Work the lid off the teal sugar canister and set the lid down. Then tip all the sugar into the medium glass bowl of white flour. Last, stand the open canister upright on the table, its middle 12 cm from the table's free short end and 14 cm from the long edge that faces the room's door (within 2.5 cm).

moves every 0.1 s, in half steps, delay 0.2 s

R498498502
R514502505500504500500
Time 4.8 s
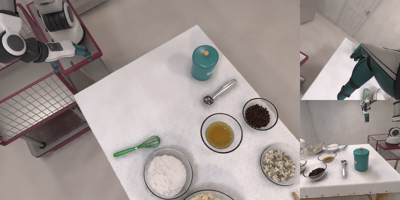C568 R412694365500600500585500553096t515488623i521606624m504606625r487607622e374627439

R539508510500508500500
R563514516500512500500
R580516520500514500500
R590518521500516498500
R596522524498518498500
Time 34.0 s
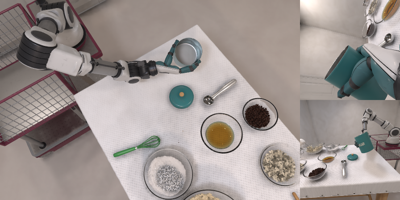C568 R516729396567478571574525438096t516493624i521611621m503607625r487609621e396669366

R510524559464494496500
R510528559466496495500
R508542559476498496500e552520507
R508556557486498499500
R505562547
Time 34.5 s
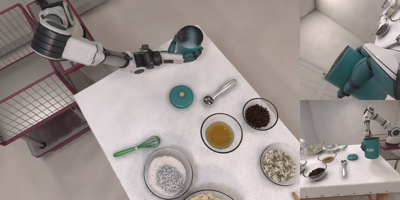C568 R520738412563500578578501437096t517493624i521611621m503607625r487609621e409669371

R503558530e542552484
R498546516
R497534508
R498516504t500543501
R498504502
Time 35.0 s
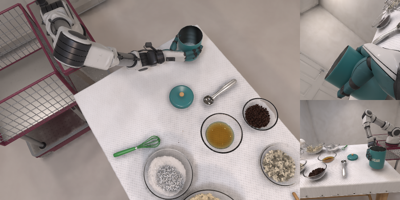C568 R521754421562503578578499438096t517493624i521611621m503607625r487609621e419681368

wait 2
Rt499522503i500488504m501490501r500497501
Rt500499500i499500500m499500500r499500500
Rt500498500i500502499m500502499r500502499
Rt500498499i500504497m500504497r500504497
Rt500495497i500510492m501508494r501507495
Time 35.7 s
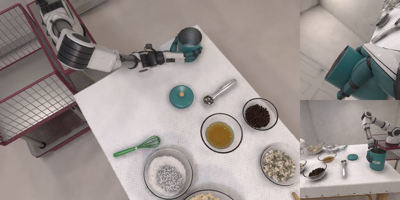C568 R521755422562503579579498438096t516487623i521613620m503609624r487610620e420681368

Rt500483490i500517486m501524482r501522482
Rt502472478i500516487m501522481r501521483
Rt496478481i500508493m501513489r500513489
Rt498491491i500501499m500502498r500502498
Rt498500499
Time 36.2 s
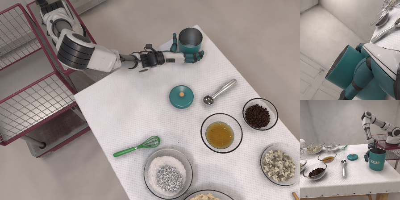C568 R521756421562503578578499438096t517463606i521631605m504633605r488632603e420681368

R491494493m500498502
R480490478m500499501e475494489
R469482467t500501501
R462474458
R460464454e444468494
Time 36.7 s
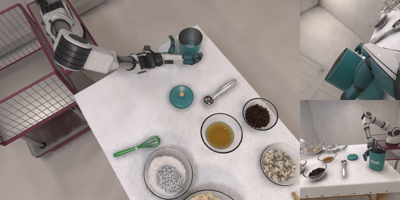C568 R517753416562503578578499438096t515463606i521630607m504631608r488631604e415679366

R457452449
R457442449
R460434454e434446519
R473446467
R487472485
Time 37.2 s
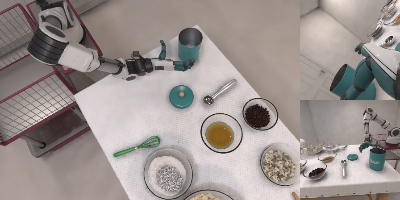C568 R507741404562503578578499438096t515464606i521630607m504631608r488631604e398666368

hold
hold
hold
hold
hold
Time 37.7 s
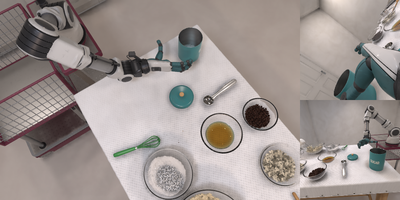C568 R506738402562503578578499438096t515464606i521630607m504631608r488631604e395664370

hold
hold
hold
hold
hold
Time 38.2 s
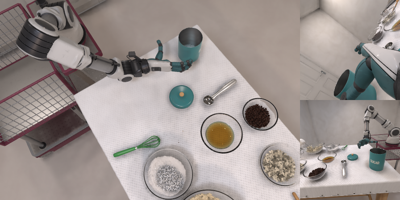C568 R506738402562503578578499438096t515464606i521630607m504631608r488631604e395664370

done
